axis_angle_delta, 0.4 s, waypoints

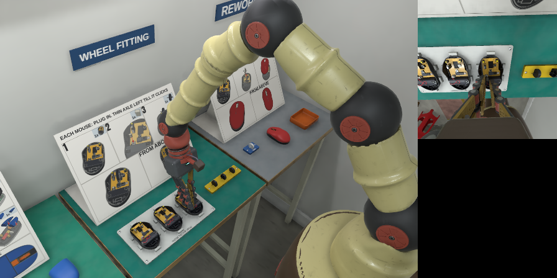R 526 -4 46, -29 5 -96, -15 -99 -1, 10. Base. Camera 149 563 910, 38 -65 -66, -82 -56 8

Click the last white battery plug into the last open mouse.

position: -0.3 0.0 -0.1; rotation: -0.21 -0.98 0.00 7.1
base: 0.0 0.1 0.0
